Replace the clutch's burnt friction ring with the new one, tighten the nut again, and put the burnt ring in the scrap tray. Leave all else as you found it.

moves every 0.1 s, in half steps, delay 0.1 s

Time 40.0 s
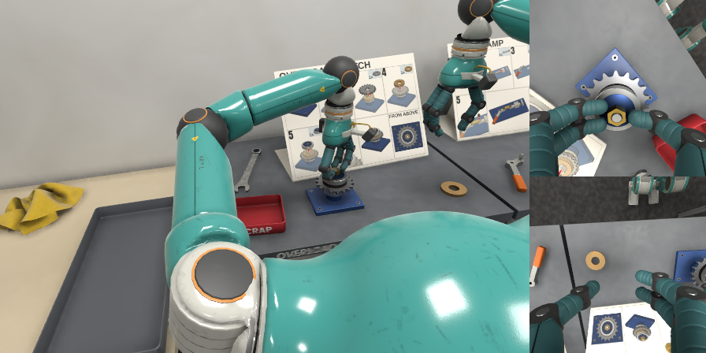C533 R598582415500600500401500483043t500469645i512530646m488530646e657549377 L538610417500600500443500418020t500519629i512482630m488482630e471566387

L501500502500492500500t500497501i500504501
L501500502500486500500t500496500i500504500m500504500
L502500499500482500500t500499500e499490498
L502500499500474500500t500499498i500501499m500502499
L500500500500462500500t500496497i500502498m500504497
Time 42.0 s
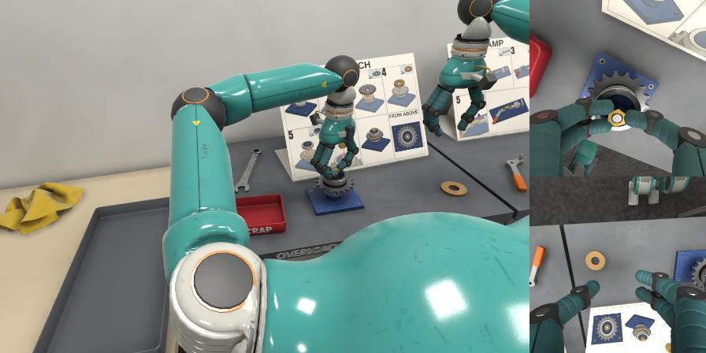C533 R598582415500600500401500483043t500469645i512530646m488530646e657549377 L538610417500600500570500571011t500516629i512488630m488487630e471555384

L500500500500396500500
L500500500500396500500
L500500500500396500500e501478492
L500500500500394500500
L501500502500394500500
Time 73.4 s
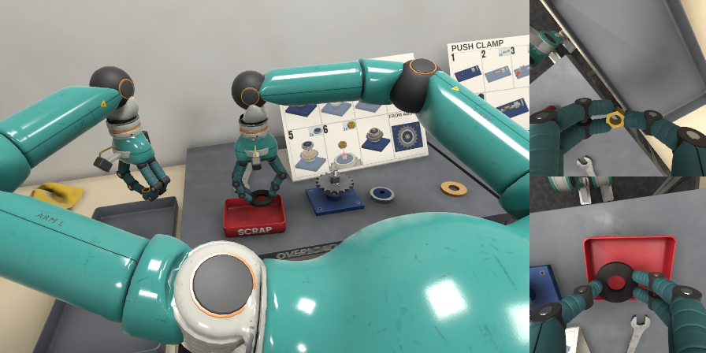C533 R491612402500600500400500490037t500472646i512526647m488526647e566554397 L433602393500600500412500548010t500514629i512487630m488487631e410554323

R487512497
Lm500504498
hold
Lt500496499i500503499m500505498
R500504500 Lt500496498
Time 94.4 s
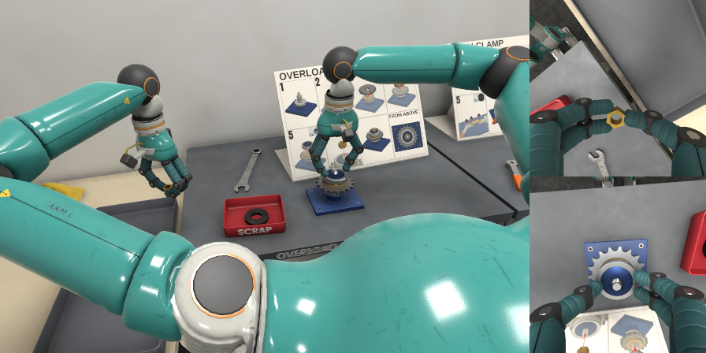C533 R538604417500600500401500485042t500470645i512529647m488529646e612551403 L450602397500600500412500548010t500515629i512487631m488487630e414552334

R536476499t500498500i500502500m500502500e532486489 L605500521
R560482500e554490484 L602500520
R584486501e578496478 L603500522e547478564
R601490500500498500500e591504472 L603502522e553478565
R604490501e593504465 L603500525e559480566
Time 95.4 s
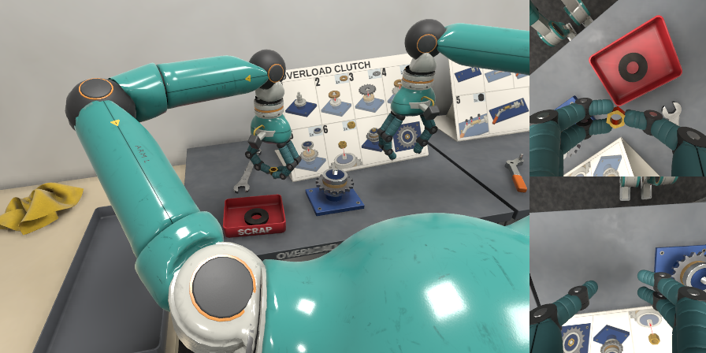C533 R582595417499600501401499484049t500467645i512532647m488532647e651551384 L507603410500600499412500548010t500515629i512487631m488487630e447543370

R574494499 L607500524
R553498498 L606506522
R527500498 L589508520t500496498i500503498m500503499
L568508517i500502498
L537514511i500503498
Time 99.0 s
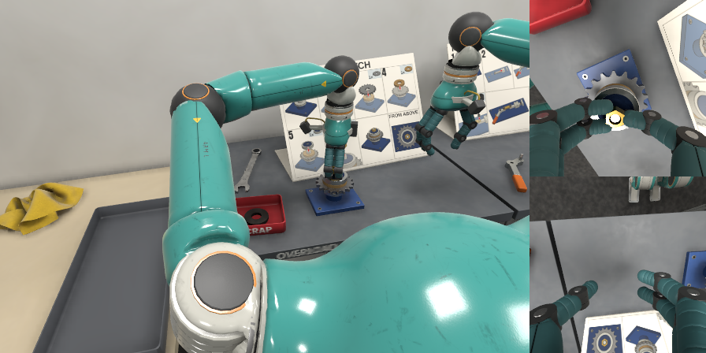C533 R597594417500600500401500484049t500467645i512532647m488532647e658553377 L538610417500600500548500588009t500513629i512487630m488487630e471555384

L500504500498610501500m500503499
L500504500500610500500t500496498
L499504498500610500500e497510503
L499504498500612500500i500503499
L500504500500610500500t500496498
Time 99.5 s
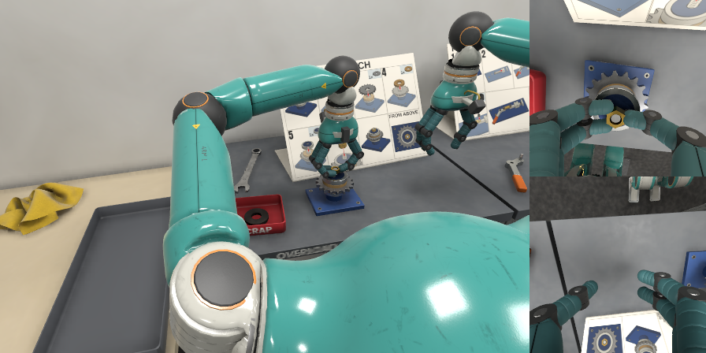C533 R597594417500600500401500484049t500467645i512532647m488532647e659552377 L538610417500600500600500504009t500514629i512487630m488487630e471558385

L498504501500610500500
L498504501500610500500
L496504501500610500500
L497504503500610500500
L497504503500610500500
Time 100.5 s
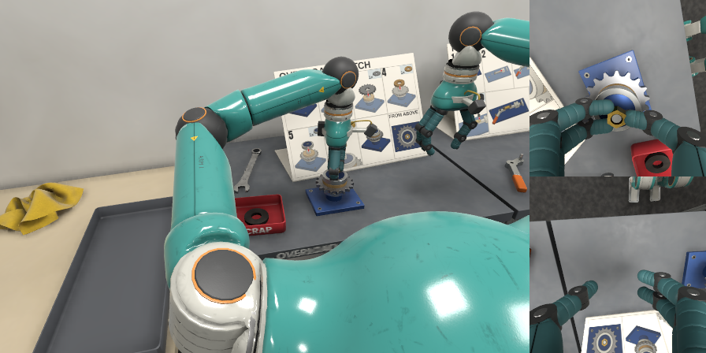C533 R597594416500600500401500484049t500467645i512532647m488532647e658552377 L538610417500600500456501410009t500515629i512488630m488488630e470565387

L497502505500602500500
L498502504500564500500
L498502504500524500500
hold
hold
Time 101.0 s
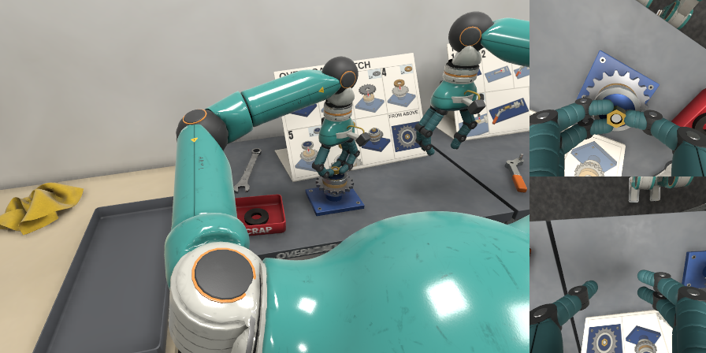C533 R597594417500600500401500484049t500467645i512532647m488532647e658552377 L538610417500600500419500442009t500515629i512487630m488488630e470566387

L498504504500494500500t500496498i500502499m500501500
L498504504500486500500t500499499i500501500
L498504504500472500500t500501500i500499500m500499500
L498504504500458500500t500502500i500498500m500498500
L498504504498430501500t500503500i500496500m500496500
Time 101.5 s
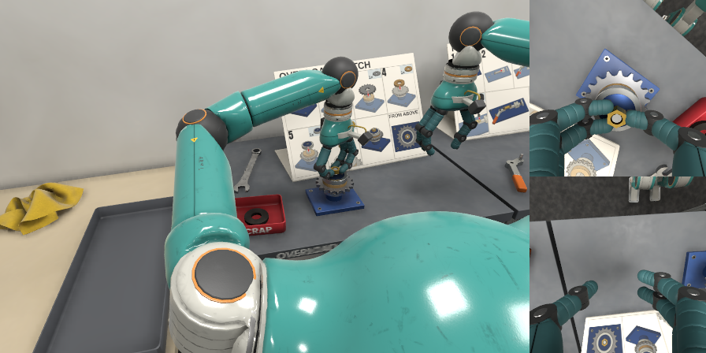C533 R597594417500600500401500484049t500467645i512532647m488532647e659552377 L538610417500600500431501427012t500516629i512487630m488488630e470566387

L500504503498404501500t500504500i500495500m500495500
L501504502500394500500t500509501i500491500m500491500
L503502500500392500500t500509502i500490501
Re499500498 L502502499500390500500t500508502i500491501m500494501e500484497
L503502497500392500500t500506502i500497501
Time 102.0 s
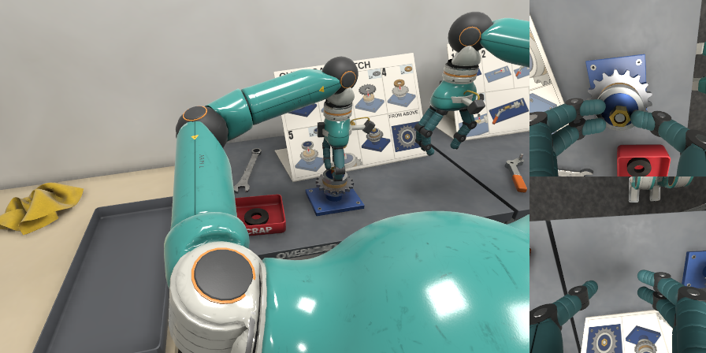C533 R597594417500600500401500484049t500467645i512532647m488532647e658552377 L537611418500600500520500402031t500525630i512476630m488478630e471564387

L503498497500390500500t500501500i500501500
L503498500500392500500t500498500
L501500502500392500500t500496499i500502500
L500500500500394500500
L500500500500394500500
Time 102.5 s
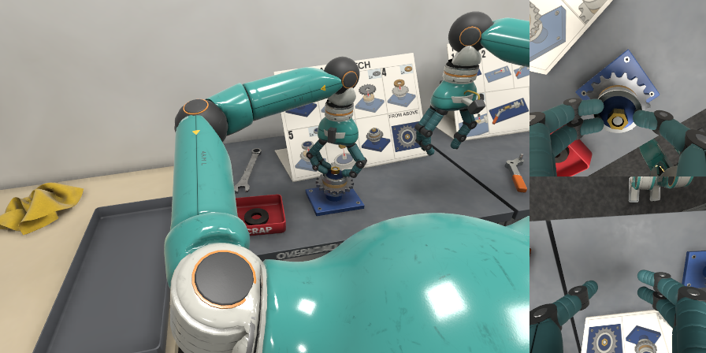C533 R597594417500600500401500484049t500467645i512532647m488532647e658552377 L538610417500600500594500467030t500524629i512477631m488477631e471561386

L500502500500392500500e499484496
L501500502500392500500e501480494
L501500502500394500500
L498500501500392500500
L498498501500392500500
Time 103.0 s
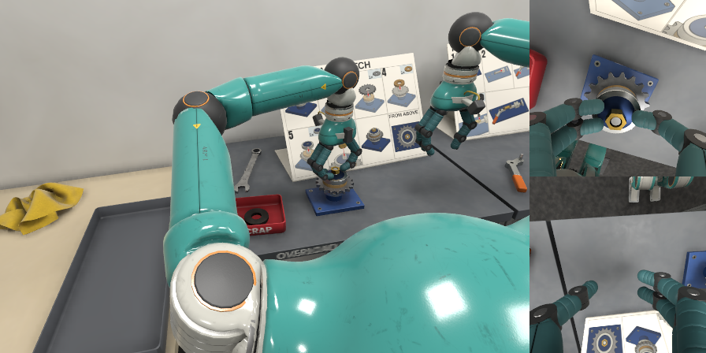C533 R597594417500600500401500484049t500467645i512532647m488532647e658552377 L538611417500600500578500563029t500524629i512477631m488477631e471556385

L500500500500392500500
L500502500500392500500
L500500500500392500500
L498500501500392500500e504476492
L500500500500392500500
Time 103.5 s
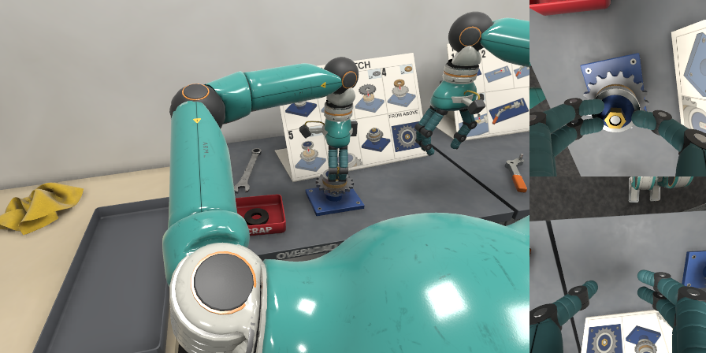C533 R597594417500600500401500484049t500467645i512532647m488532647e658552377 L538611418500600500487500599029t500524629i512477631m488477631e471552383

L499498498500392500500
L499498498500392500500
L499500498500392500500
L500500500500392500500
L498500501500400500500
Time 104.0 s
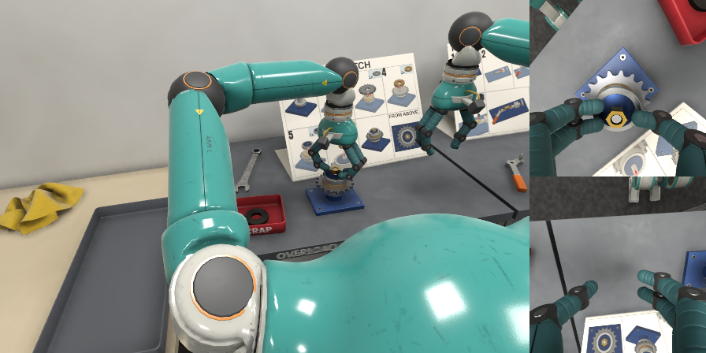C533 R597594417500600500401500484049t500467645i512532647m488532647e658552377 L538611417500600500409500541029t500524629i512477631m488477631e472547381

L500500500500438500500
L500500500500480500500
L500500500
hold
Lt500497500i500504500m500504500
Lt500489500i500511500m500511500
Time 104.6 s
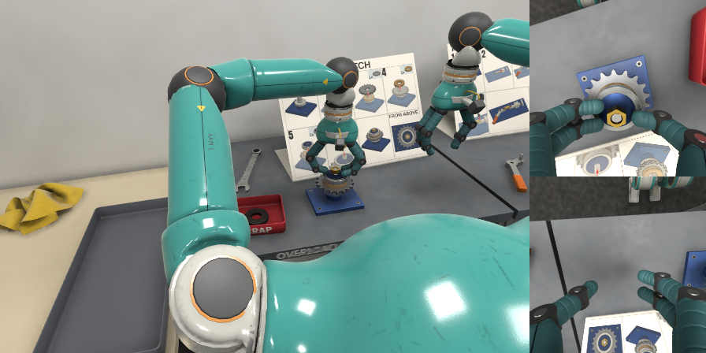C533 R597594417500600500401500484049t500467645i512532647m488532647e658552377 L538610417500600500401500515028t500523629i512478631m488478631e473546381

L500500500500504500500t500499499i500502499m500502499
L499498498t500498498i500503498m500502498
L499500498500506500500t500496496i500505496m500503497
L500498500500508500500t500495497
R500500500 L500498500500508500500t500497499
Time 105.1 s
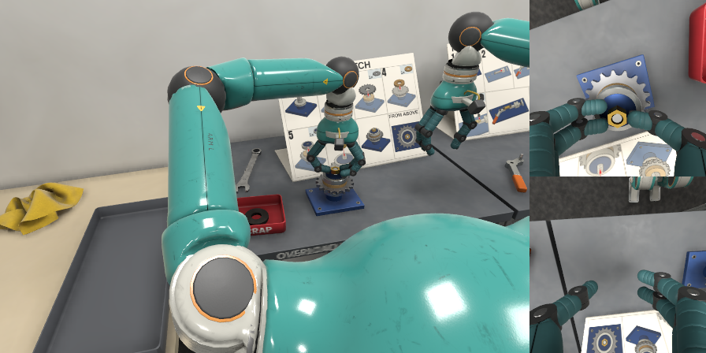C533 R597594417500600500401500484049t500467645i512532647m488532647e658552377 L538610417500600500402500519018t500518627i512481630m488484629e473546381

L498498501500512500500t500498499
L500498500500518500500
L500500500500526500500t500495499i500505499m500504499
L502500499500538500500t500498500i500503500m500503500
L503500500500566500500t500499501i500502501m500502501
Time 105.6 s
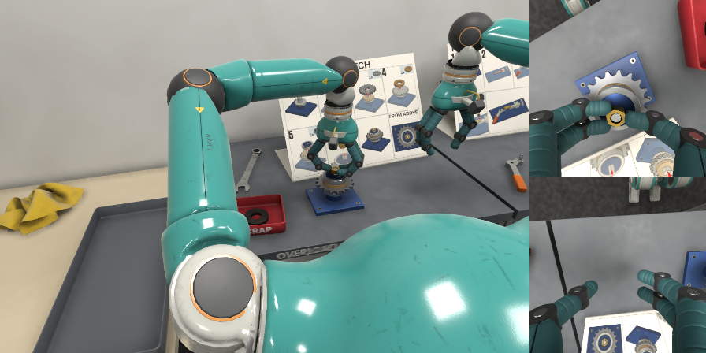C533 R597594417500600500401500484049t500467645i512532647m488532647e658552377 L538610417500600501408500540013t500516627i512486629m488486629e472547381

L503500500500592500500t500498500i500502500m500502500e499512506
L501500502500602500500
L500502500500606500500t500496499i500502499m500503499
L500502500500608500500t500496498i500503498m500503498
L500500500498606501500t500496498m500504498
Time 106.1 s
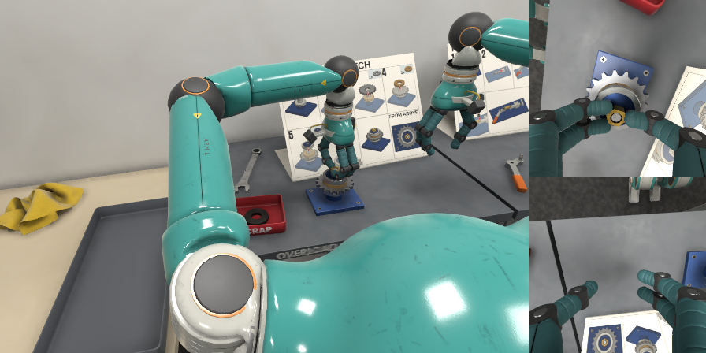C533 R597594417500600500401500484049t500467645i512532647m488532647e658552377 L538610417501600500479500598012t500515628i512486629m488486629e471552383

L500500500501606502500t500494498i500505498m500506498
L500500500500606500500
L498502501500606500500e498512504
L498502501500606500500t500494497i500506498m500506498
L498502501500608500500i500505498
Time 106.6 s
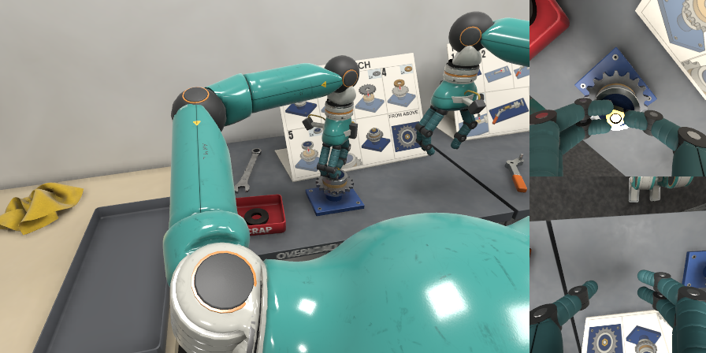C533 R597594417500600500401500484049t500467645i512532647m488532647e658552377 L538610417500600500571500571011t500515628i512487629m488486630e471556385

L498502501500608500500
L498502501500606500500
L497502503500604500500
L497502503500604500500
L497502500500606500500
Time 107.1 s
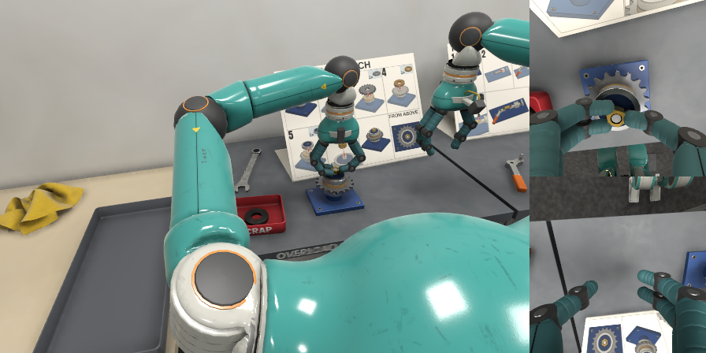C533 R597594417500600500401500484049t500467645i512532647m488532647e658552377 L538610417500600500598500478010t500515628i512488629m488487630e471560386

L498502501500608500500e497504500
L498502501500606500500e498506501
Re500504503 L498502501500604500500e497512503
L498502501500606500500e497514503
L498502501500608500500e500512503
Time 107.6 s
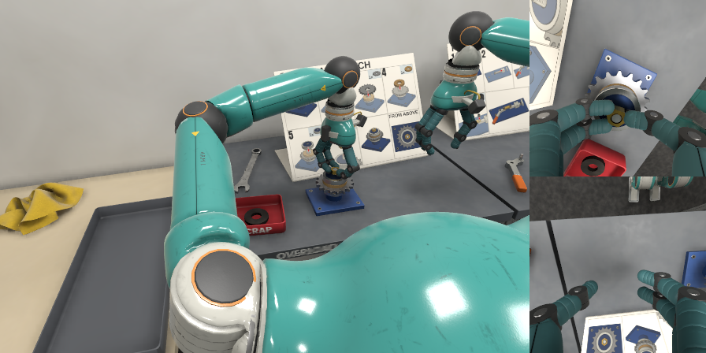C533 R597594417500600500401500484049t500467645i512532647m488532647e658553377 L538610417499600500534500406010t500515628i512488629m488487630e471563387

L500502503499606498500e498510501
L500502503499606498500
L500500503500606500500
L500500503500608500500
L500500503500600500500
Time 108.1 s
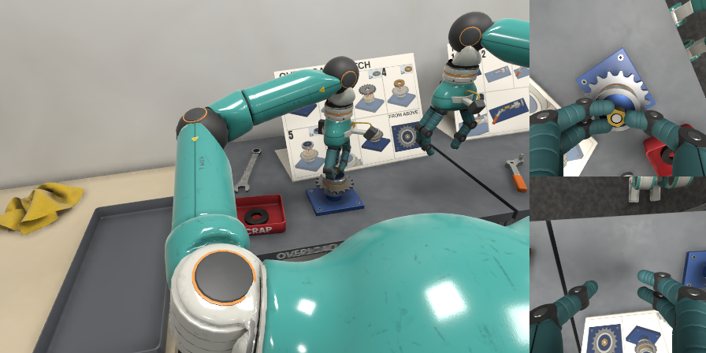C533 R597594417500600500401500484049t500467645i512532647m488532647e658553377 L538610417500600500438500421010t500515628i512488629m488487630e471566387

L500500503500560500500
L500500503500522500500
hold
hold
L500502503500492500500t500496498i500503499m500504498
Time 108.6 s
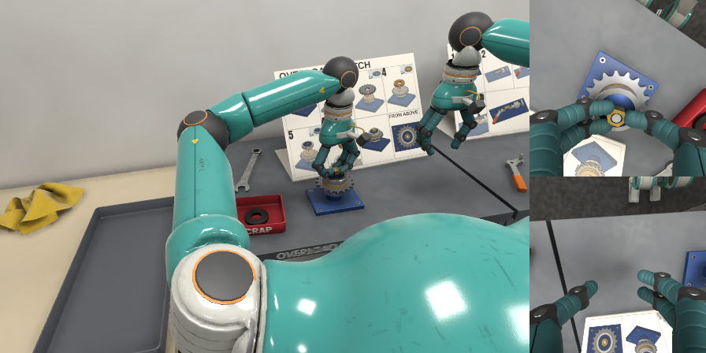C533 R597594417500600500401500484049t500467645i512532647m488532647e658553377 L538610417500600500419500442010t500515628i512488629m488487630e471567387

L501502502500484500500t500499500i500501500m500501500
L501502502500472500500t500501500i500499500m500499500
L501502502500458500500t500502500i500498500m500498500
L501500502500432500500t500503500i500496500m500497500
L500498500500410500500t500504500i500495500m500495500
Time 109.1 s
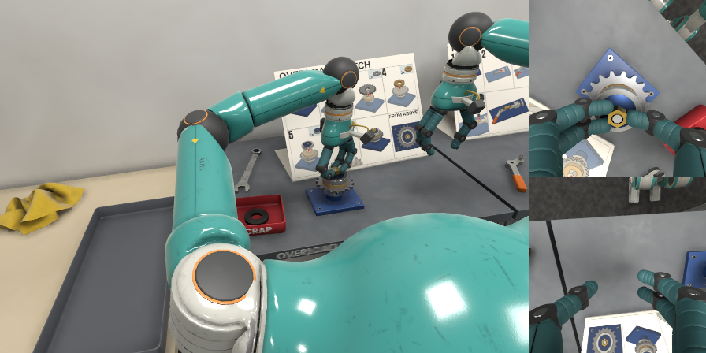C533 R597594417500600500401500484049t500467645i512532647m488532647e658553377 L538610417500600500444500417015t500518629i512486630m488485630e471566387

L500500500500400500500t500508501i500491500m500493500e497486497
L502500499500398500500t500506501e497484497
L502500499500396500500t500503501i500495501m500496501e500488497
L501502502500398500500e500492497
L501500502500398500500t500499500e500490497
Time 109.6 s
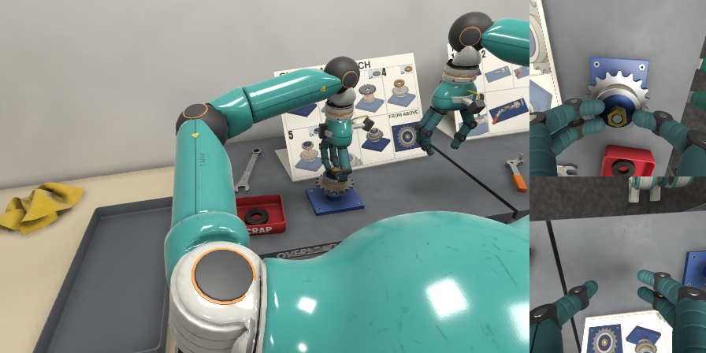C533 R597594417500600500401500484049t500467645i512532647m488532647e659552377 L538610417499600500536500407029t500524630i512478630m488478631e471563387

L500498500500398500500e496488495
L498498501500398500500
L501498502500396500500
L501500502502396499500
L500500500500398500500
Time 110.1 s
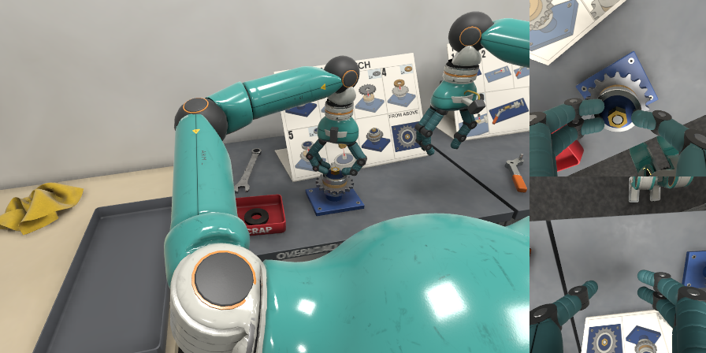C533 R597594417500600500401500484049t500467645i512532647m488532647e658553377 L538610417500600500598500478029t500524630i512477631m488478631e471560386

L500500500500398500500
L500500500500396500500
L500500500500398500500
L500500500500396500500e501480494
L497500500500396500500
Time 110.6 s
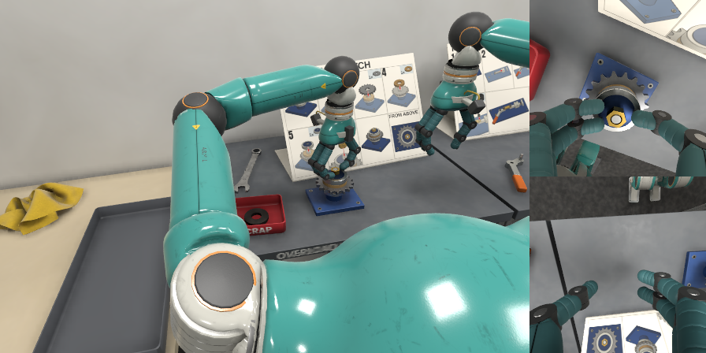C533 R597594417500600500401500484049t500467645i512532647m488532647e658553377 L538610417500600500573500568029t500524630i512477631m488478631e471556385

L497500500500396500500
L498502501500396500500
L500500500500398500500
L500500500500398500500
L502500499500398500500
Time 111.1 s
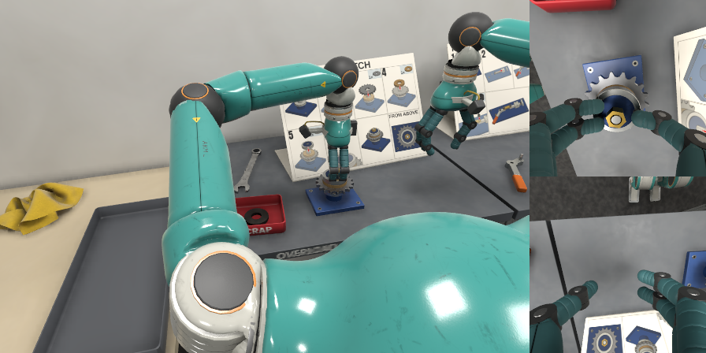C533 R597594417500600500401500484049t500467645i512532647m488532647e658553377 L538610417500600500485500599029t500524630i512477631m488478631e471553384

L500500500500396500500e504476492
L500500500500398500500
L500500500500396500500
L500500500500396500500
L500498500500396500500
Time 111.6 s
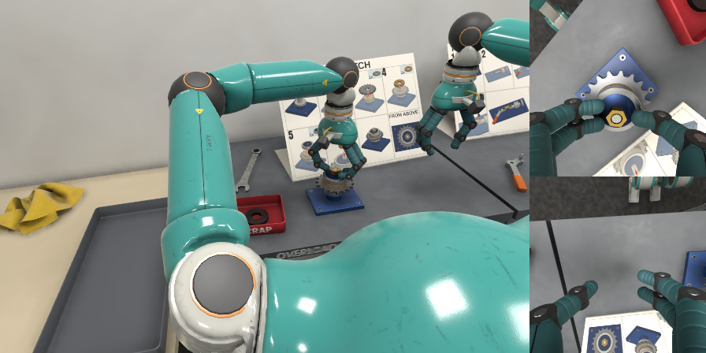C533 R597594417500600500401500484049t500467645i512532647m488532647e658552377 L538610417500600500409500542029t500524630i512477631m488478631e472547382

L500500500500404500500
L500500500500440500500
hold
hold
hold
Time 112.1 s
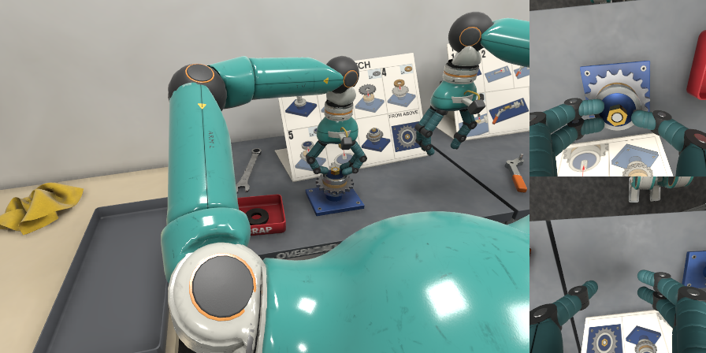C533 R597594417500600500401500484049t500467645i512532647m488532647e658552377 L538610417500600500400500497029t500524630i512477631m488478631e473545381

L502500499t500491500i500508500m500505500
L502500499500504500500t500490500i500511500
L500500497500506500500t500496500i500505500m500505500
L499500498500506500500t500503500i500500499m500505500
L499500498500506500500m500505500
L499500498500508500500t500500499i500504498m500501499
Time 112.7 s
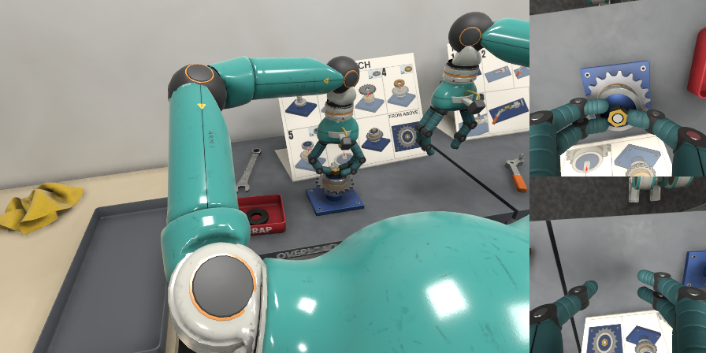C533 R597594417500600500401500484049t500467645i512532647m488532647e658552377 L538610417500600500400500501019t500519630i512482631m488484631e473545381

L500500500500512500500t500496497i500506498m500502498
L498500501500518500500t500492496i500508497m500504497
L500498500500526500500t500493497i500507498m500505498
L500498500500538500500t500497499i500504499m500503499
L500498500500566500500t500497499
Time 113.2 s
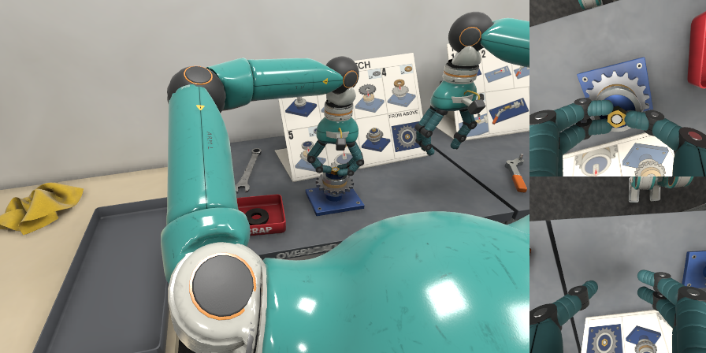C533 R597594417500600500401500484049t500467645i512532647m488532647e658552377 L538610417500600500402500519011t500515628i512488629m488487629e472546381

L501500502500594500500i500503499m500503499
L501500502500608500500t500496499i500504499m500504499e497514505
L501498502500610500500
L501498502500610500500t500495498i500505498m500505498
L501500502500610500500t500494497
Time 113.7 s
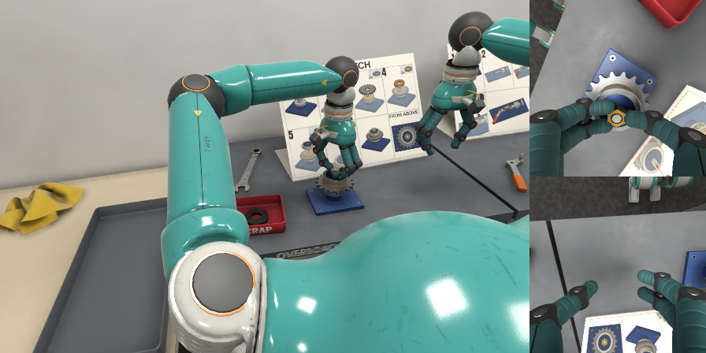C533 R597594417500600500401500484049t500467645i512532647m488532647e659552377 L538610417500600500455500590010t500515629i512488630m488487630e471551383

L503500500500608500500i500506497m500506497
L502500499500610500500t500495498
L502500499500610500500i500505498m500505498
L502498499500610500500
L500498500500610500500i500504498m500504498
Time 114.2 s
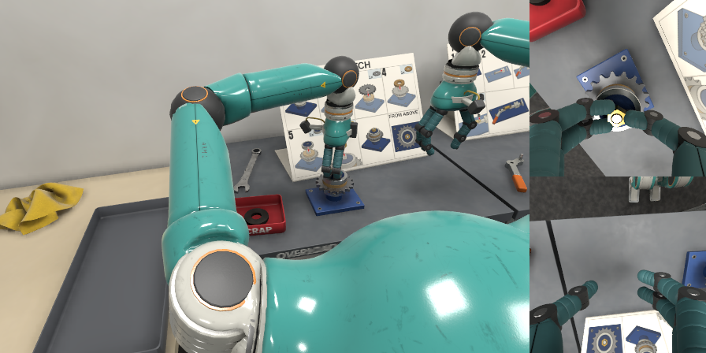C533 R597594417500600500401500484049t500467645i512532647m488532647e659552377 L538610417500600500554500584010t500515629i512489630m488488630e471556385

L500500500500612500500t500496498i500504498m500504498
L500500500500610500500e498508501
L499500498500608500500i500503498m500503498
L499500498500610500500t500497499
L499500498500610500500i500503499
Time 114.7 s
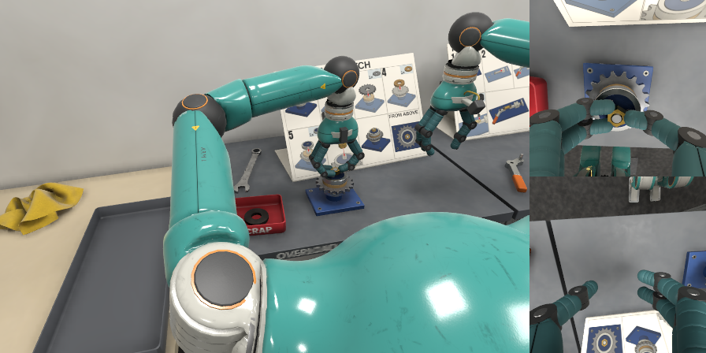C533 R597594417500600500401500484049t500467645i512532647m488532647e658553377 L538610417500600500600500496010t500515629i512489630m488488630e471560386

L497500500500610500500
L497500500500610500500
L497498500500610500500
L497498500500610500500
L497498500500608500500
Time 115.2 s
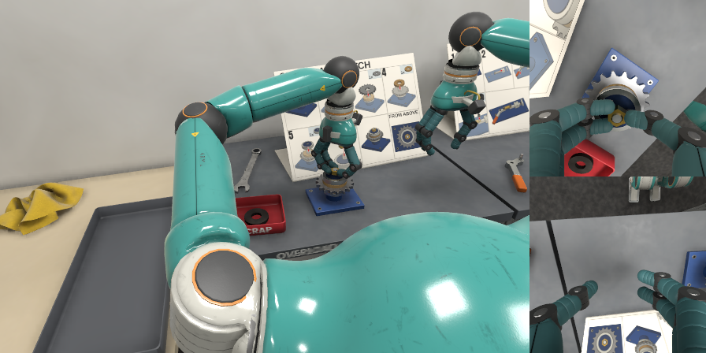C533 R597594417500600500401500484049t500467645i512532647m488532647e658553377 L538610417500600500547500412010t500516629i512489631m488488631e471564387

L497498500500608500500e498504501
L497498500500610500500e500502500
L496498501500612500500
L497498503500610500500
L498498501500602500500m500503498
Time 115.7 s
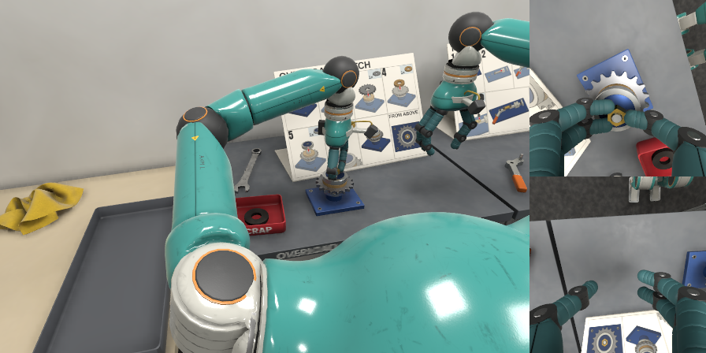C533 R597594417500600500401500484049t500467645i512532647m488532647e658553377 L538610417500600500448500415010t500515629i512488631m488488631e471566387

L498498501502562499500i500503498
L498498501502524499500t500497499
L498498501500504500500
hold
Lt500498499i500503499m500502499
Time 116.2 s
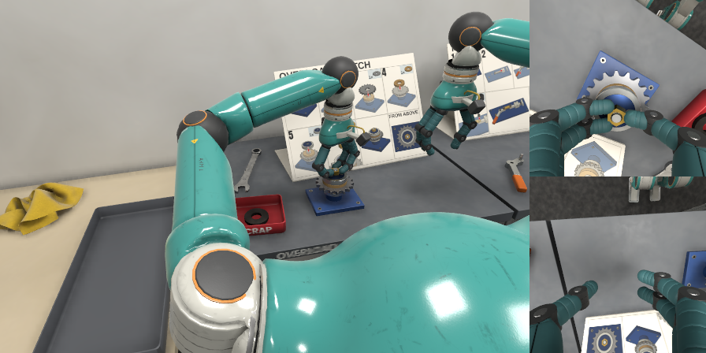C533 R597594417500600500401500484049t500467645i512532647m488532647e658553377 L538610417500600500419500441010t500515629i512488631m488487631e471567387

L498498501500494500500t500499500i500501500m500501500
L500498500500486500500t500501500i500499500m500499500
L498500501500474500500t500502500i500498500m500498500
L498498501500458500500t500504499i500496499m500496499
L500498500500430500500t500505500i500495500m500495500
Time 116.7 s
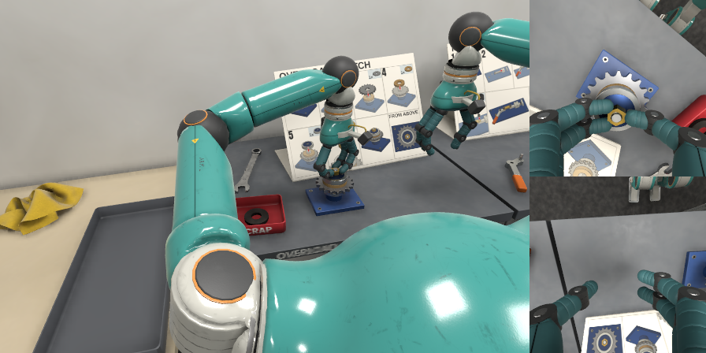C533 R597594417500600500401500484049t500467645i512532647m488532647e658553377 L538610417500600500429500430014t500517630i512486631m488486631e471566387

L500500500500406500500t500506500i500490499m500491500
L502502499500394500500m500494500
L503500500500394500500i500495500e500484497
L503500500500394500500i500499500
L500502500500394500500
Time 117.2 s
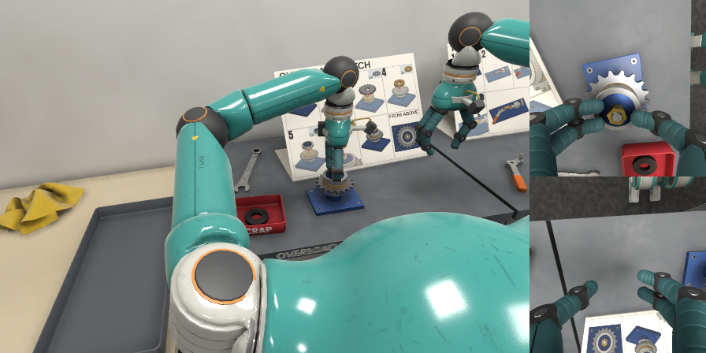C533 R597594417500600500401500484049t500467645i512532647m488532647e659552377 L538610417500600500511500401029t500523629i512477631m488478631e471563387

L500502500500392500500
L500500500500392500500
L500498500500392500500
L500498500500392500500
L500500500500392500500e498482494
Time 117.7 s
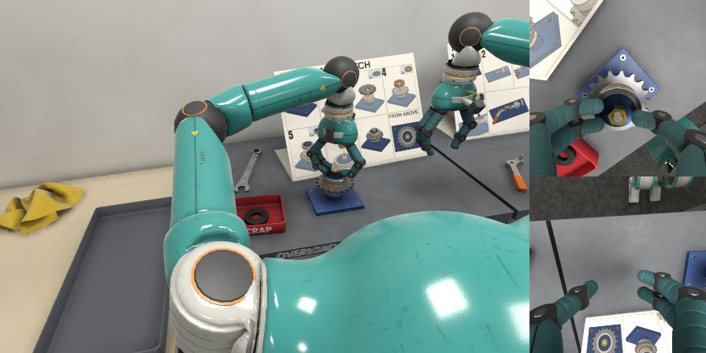C533 R597594417500600500401500484049t500467645i512532647m488532647e659552377 L538610417500600500590500457029t500524630i512477631m488478631e471561386

L500502500500392500500
L498500501500394500500
L501498502500394500500
L501502502500392500500
L500500500500392500500
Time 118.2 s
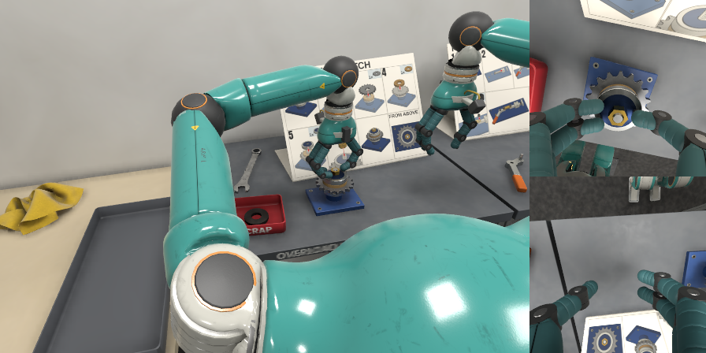C533 R597594417500600500401500484049t500467645i512532647m488532647e658553378 L538610417500600500584500555029t500524630i512477631m488478631e471557385

L500500500500394500500
L500500500500394500500e503480495
L498500501500392500500e502478493
L498498501500392500500e502480493
L498500501500392500500
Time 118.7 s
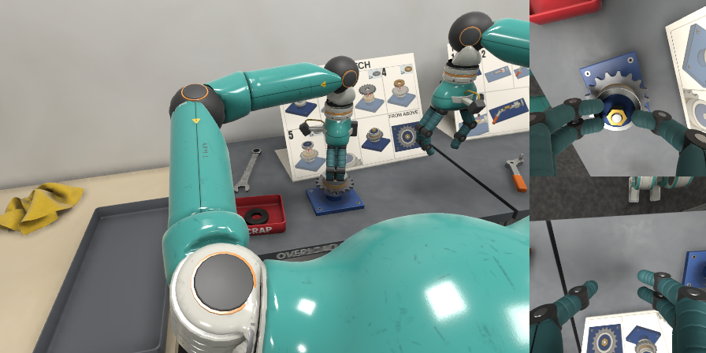C533 R597594417500600500401500484049t500467645i512532647m488532647e658553378 L538610417500600500498500600029t500524630i512477631m488478631e471552383

L498500501500392500500
L500500500500394500500
L502500499500394500500
L502500499500392500500
L500500500500400500500
